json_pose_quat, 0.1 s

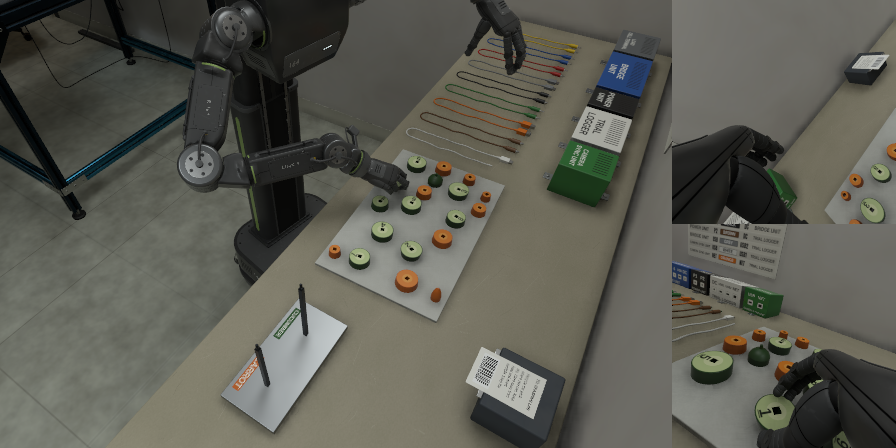R 454 -41 29, 0 49 -87, 93 32 18, 34, tips 13 13 105, 20 58 105, 5 61 106, -8 34 54, -18 33 49. L 565 80 356, 0 0 -100, -100 0 0, 81, tips 13 10 103, 18 -89 104, 3 -90 105, -11 -90 102, -24 -88 86. Base. Camera 951 -752 828, -47 47 -75, 71 70 0
{"right": {"position": [0.454, -0.041, 0.029], "rotation": [0.145, -0.543, -0.800, -0.211], "gripper": 0.034, "thumb": [0.013, 0.013, 0.105], "index": [0.020, 0.058, 0.105], "middle": [0.005, 0.061, 0.106], "ring": [-0.008, 0.034, 0.054], "little": [-0.018, 0.033, 0.049]}, "left": {"position": [0.565, 0.080, 0.356], "rotation": [0.001, 0.708, -0.707, -0.001], "gripper": 0.081, "thumb": [0.013, 0.010, 0.103], "index": [0.018, -0.089, 0.104], "middle": [0.003, -0.090, 0.105], "ring": [-0.011, -0.090, 0.102], "little": [-0.024, -0.088, 0.086]}, "base": [0.000, 0.000, 0.000]}

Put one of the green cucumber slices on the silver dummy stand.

{"right": {"position": [0.454, -0.041, 0.028], "gripper": 0.019, "thumb": [0.013, 0.023, 0.104], "index": [0.019, 0.053, 0.104], "middle": [0.005, 0.053, 0.103], "ring": [-0.008, 0.034, 0.052], "little": [-0.018, 0.033, 0.047]}, "left": {"position": [0.565, 0.083, 0.359], "rotation": [0.000, 0.708, -0.707, -0.001]}}
